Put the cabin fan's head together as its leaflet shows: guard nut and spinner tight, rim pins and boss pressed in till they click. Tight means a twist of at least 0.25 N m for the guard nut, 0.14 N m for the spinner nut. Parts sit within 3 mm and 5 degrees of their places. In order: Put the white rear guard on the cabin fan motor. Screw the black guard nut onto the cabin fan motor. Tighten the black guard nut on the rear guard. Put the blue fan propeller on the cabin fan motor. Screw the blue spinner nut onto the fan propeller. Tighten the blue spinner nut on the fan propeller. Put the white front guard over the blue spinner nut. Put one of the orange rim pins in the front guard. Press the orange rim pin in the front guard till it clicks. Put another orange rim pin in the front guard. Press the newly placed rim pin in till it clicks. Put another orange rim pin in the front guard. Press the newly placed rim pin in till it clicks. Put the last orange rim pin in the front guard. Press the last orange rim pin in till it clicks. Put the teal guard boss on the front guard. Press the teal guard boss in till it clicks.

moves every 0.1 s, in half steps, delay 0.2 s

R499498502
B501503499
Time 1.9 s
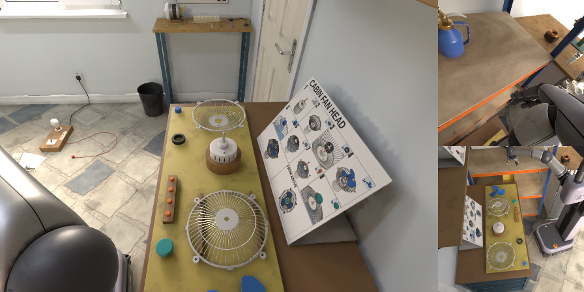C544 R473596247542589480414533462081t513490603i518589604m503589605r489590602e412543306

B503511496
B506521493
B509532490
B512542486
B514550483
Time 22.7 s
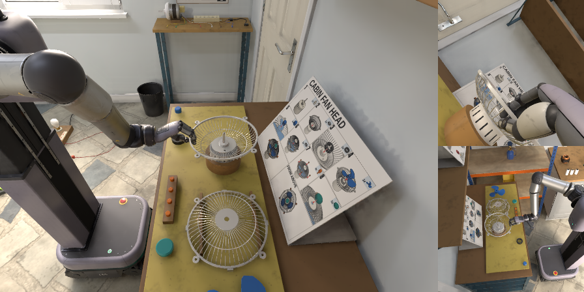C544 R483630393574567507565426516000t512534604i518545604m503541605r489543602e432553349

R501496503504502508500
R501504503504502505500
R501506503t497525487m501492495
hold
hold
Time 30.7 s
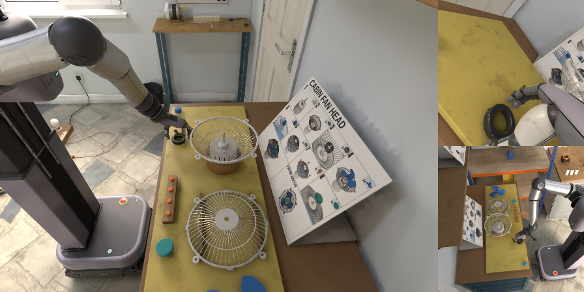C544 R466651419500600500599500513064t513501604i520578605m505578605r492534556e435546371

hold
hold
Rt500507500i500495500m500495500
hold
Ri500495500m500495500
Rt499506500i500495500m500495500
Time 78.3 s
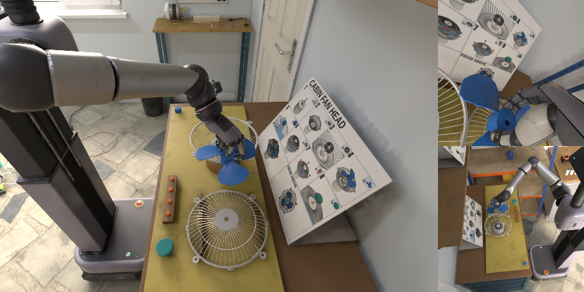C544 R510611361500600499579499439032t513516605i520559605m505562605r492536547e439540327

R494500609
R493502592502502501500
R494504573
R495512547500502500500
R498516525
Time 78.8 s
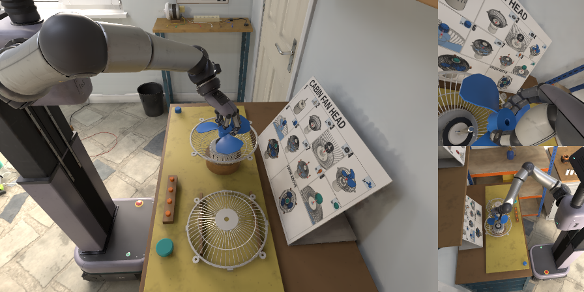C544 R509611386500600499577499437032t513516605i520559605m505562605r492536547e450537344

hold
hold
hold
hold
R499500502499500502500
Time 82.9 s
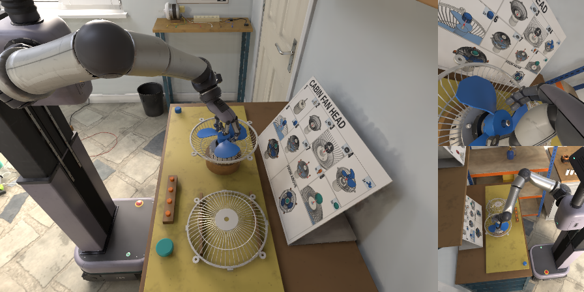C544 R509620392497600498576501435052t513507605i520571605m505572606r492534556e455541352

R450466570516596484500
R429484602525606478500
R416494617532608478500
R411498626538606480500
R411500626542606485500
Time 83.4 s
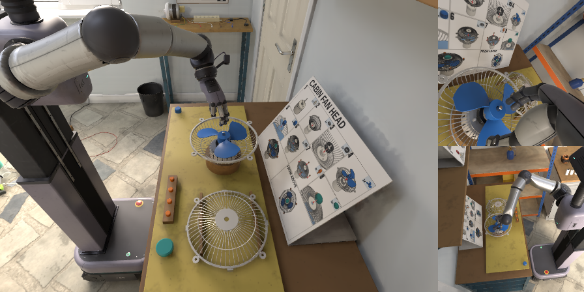C544 R502612402506600506531504405052t513507605i520571605m505572606r492534556e456540362

R411500626541606496500
R412500627538604508500
R413500629530604523500
R416498632524602533500
R416498632520604538500
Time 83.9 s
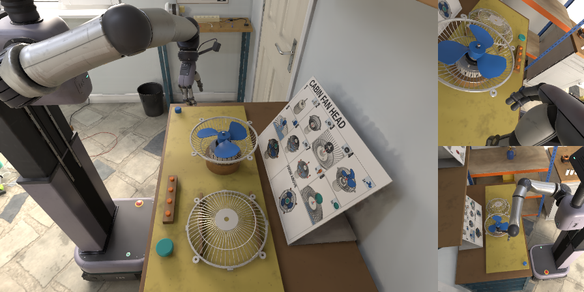C544 R483612430526594521456531416052t513507605i520571605m505572606r492534556e458543375

R418504628518602538500
R428532613514600536500
R441564591513592531500
R465594556512574522500
R485610526510556514500
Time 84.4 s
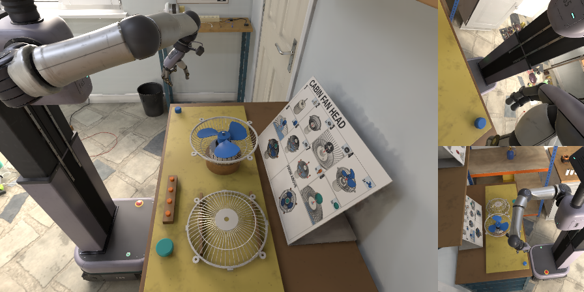C544 R465613457516597517405520477052t513507605i520571605m505572606r492534556e459552389

R497606508507538507500
R500590500505526503500
R498566499
R498544499
R498524499500502500500
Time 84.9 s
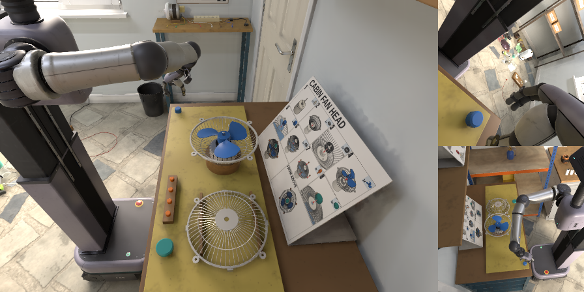C544 R460636464512598516402508520052t513507605i520571605m505572606r492534556e461566388

R499510502
hold
hold
hold
hold
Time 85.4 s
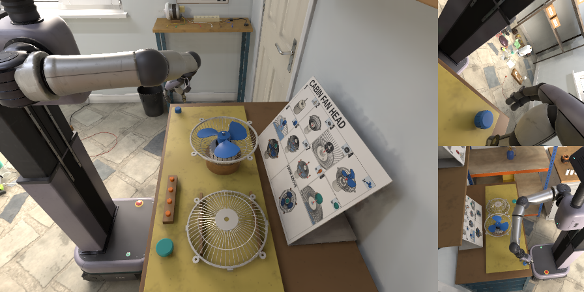C544 R460640464512598516403508522052t513507605i520571605m505572606r492534556e461568389

hold
R499498497
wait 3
R499500502
hold
Rt500503500i500495501m500496500
R499504502496500502500i500495500m500495500
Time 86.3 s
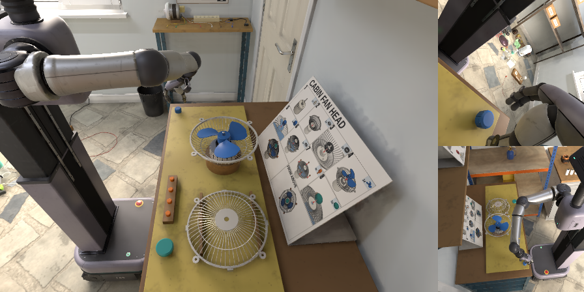C544 R460640464512598516403508522052t513507605i520571605m505572606r492534556e461568388

R499510502491500506500t500503500i500495500m500495500
R498516503485500512500t500504500m500497500
R499522504481500514500t500501500
R499526504481500514500t500505499i500496500m500496499r500500499
R499528504482500512500t500501500i500499500m500498500r499500500
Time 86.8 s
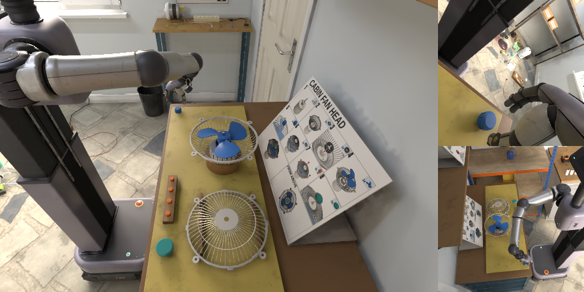C544 R460642464507599511402505521043t513511605i520566605m505567606r492534556e460570391

R498528503487500508500t500506499i500497500m500497499r500500499e483540532
R497526501t500499500i500502500m500502500r500500501
R497522501t500499500m500502500
R498516499
R500510500500500500500
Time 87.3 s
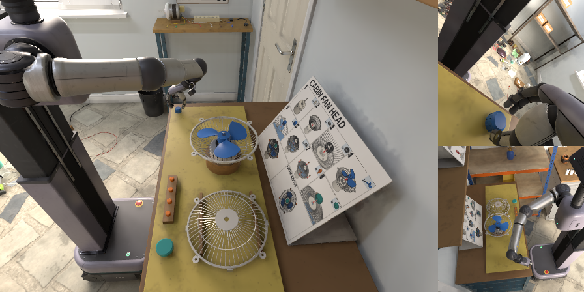C544 R460648464500600500402500521037t513515604i520564605m505564605r492534555e456578399

hold
hold
hold
Rt500505500i500496500m500496500
Ri500495500m500495500
Rt500505500i500495500m500495500
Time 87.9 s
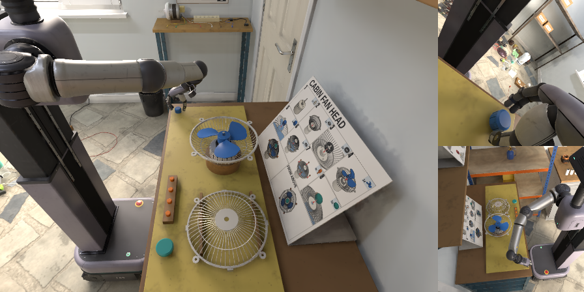C544 R460650464500600500402500521040t513513605i520566605m505566605r492534556e456580400

Rt500505500i500495500m500495500
Rt500504500i500495500m500495500
Rt500504500i500495500m500495500
Rt500504500i500495500m500495500
Rt499500500i500499500m500495500
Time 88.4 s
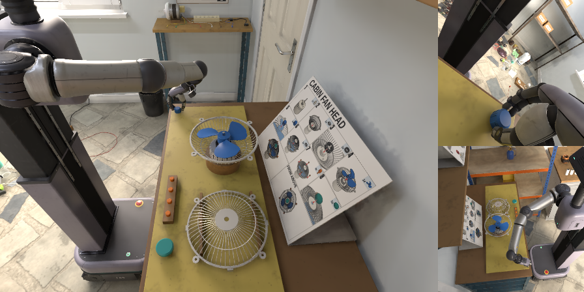C544 R460650464500600500402500521025t513520605i520558605m505558605r492534556e456580400

Rt500504499i499498499m500499499r500500499
Rt501510497i499496498m500497498r500500498
Rt501515496i499494498m500496498r500500497
Rt501511498i499495499m500496499
R497496501r500500498
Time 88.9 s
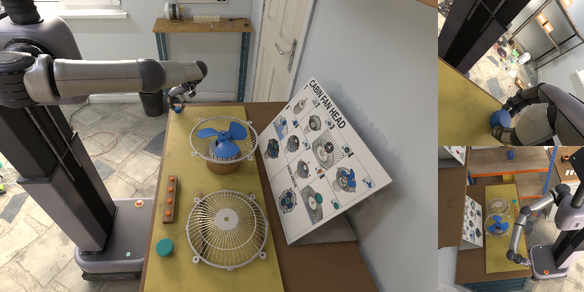C544 R460650464500600500402500521022t513521604i520556605m505556605r492534555e456580400

R497488501t501509498r500500498
R498476499m500495498r500500498
R502458494500494500500
R507442486500486500500r500500498
R516426472500468500500
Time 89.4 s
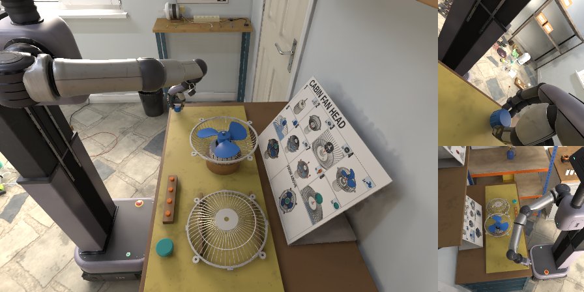C544 R460648464500600500402500521022t513522604i520556605m505556605r492534551e456578399

R525416459500452500500
R534408446500436500500t500510498i500494499r500501498
R539402439498428499500t500512497
R542398434498422499500t501513496i499493498m499494498r500501498
R543396433497420501500t501514496i499493498
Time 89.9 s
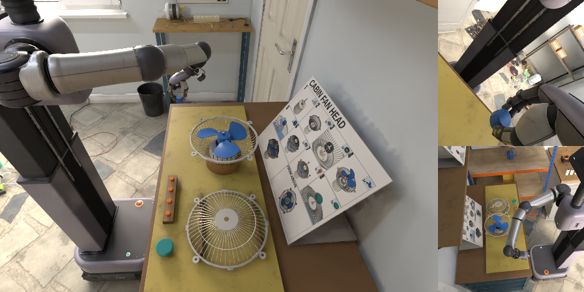C544 R465631456500600501401501490022t513521604i520556605m506556605r492534549e458570398

R541396431497420501500r500501499
R544402428497416501500i499492498m500494498e496428485
R549422420498404499500r500501499e488408478
R557446408498392499500e483398472
R563472400498382499500e477396458
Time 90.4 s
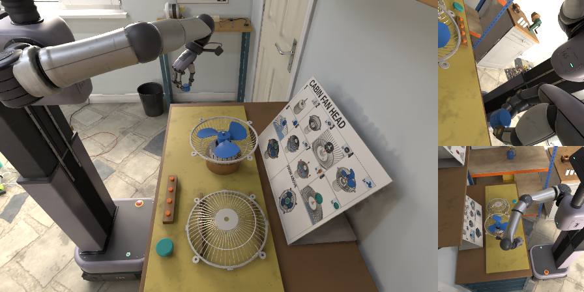C544 R476608440501600501430501428021t512522604i520556605m505555605r492536547e457552394

R567488393497378501500e475402444
R567500390497374501500e480420422
R568508389497374501500e484440398
R565516392499374502500e486458377
R566524395499376502500
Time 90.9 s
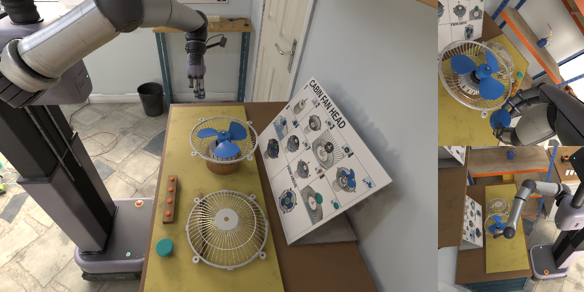C544 R492605417501600500515500401021t512522604i520556605m505555605r492536547e453532380

R560526403500382500500
R554526413500394500500
R542526430500412500500
R533528447499432497500
R521528468499458497500
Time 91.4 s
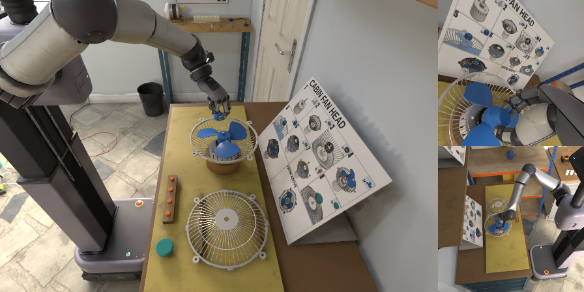C544 R504610397499600500580501441021t512522604i520556605m505555605r492536547e450530357

R509524487
R501516498500494500500t502511498i498493498m500496499
Rt502508498i499494498m500497499
hold
Rt502509498
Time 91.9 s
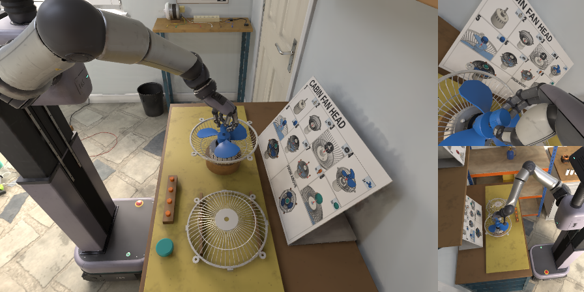C544 R508615392500600500593500462021t513522604i520556605m505555605r492536547e449533347

hold
hold
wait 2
R498498503
hold
hold
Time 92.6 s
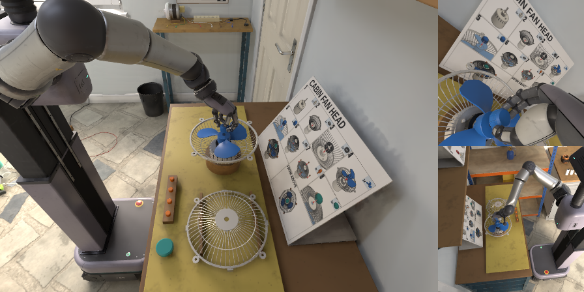C544 R508615392500600500593500462021t514522604i520556605m505555605r492536547e449533347

R497500501
R497504498
R495506497t500509498m501498499
R496508499
R497508501
R499508502
R499508502
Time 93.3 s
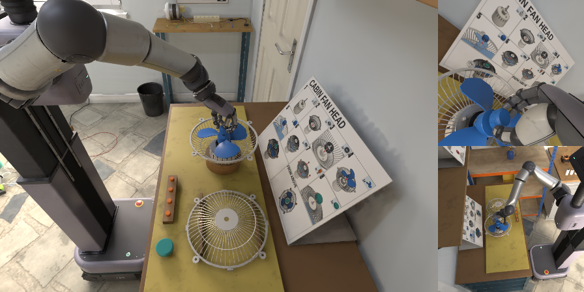C544 R507617391500600500593500462021t513522604i521556605m506555605r492536547e449533346

R499506502
hold
R498500503
hold
hold
R499500504500502500500
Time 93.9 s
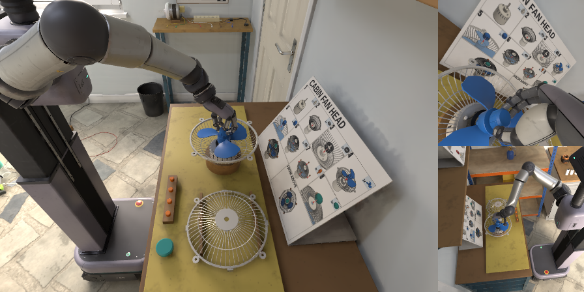C544 R507618391500600500593500462021t512522604i521556605m506555605r492536547e449534347

R501500506500512500500t502511498i498493499m500496499
R501500506500550500500t502511497
R502500504500592500500t503512497
R502500504500622500500i499493498
R502500504500634500500i499494498
R501500503500636500500
